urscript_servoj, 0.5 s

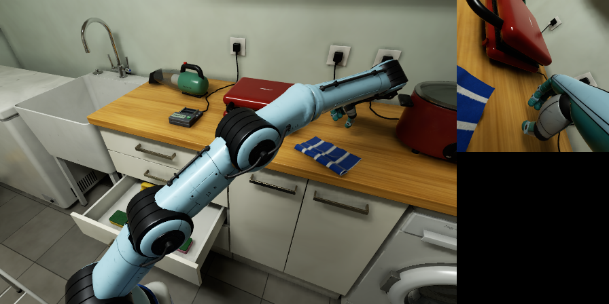R joints 83 45 4 41 41 71 -98, 482 -868 545, 7 -33 -94, 100 1 7, 35, tips 18 29 148, 25 81 149, 4 82 149, -15 83 145, -33 84 130. Camera -63 -197 1000, 73 -29 -62, -38 -92 -2
servoj([1.4549, 0.7854, 0.0625, 0.7230, 0.7169, 1.2335, -1.7019])
rq_move(177)
set_thumb([0.018, 0.029, 0.148])
set_index([0.025, 0.081, 0.149])
set_middle([0.004, 0.082, 0.149])
set_ring([-0.015, 0.083, 0.145])
set_little([-0.033, 0.084, 0.130])

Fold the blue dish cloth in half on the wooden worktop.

servoj([1.4421, 0.6471, 0.0858, 0.8698, 0.5629, 1.1127, -1.2867])
rq_move(186)
set_thumb([0.018, 0.031, 0.148])
set_index([0.025, 0.079, 0.149])
set_middle([0.004, 0.080, 0.149])
set_ring([-0.015, 0.080, 0.145])
set_little([-0.032, 0.082, 0.130])
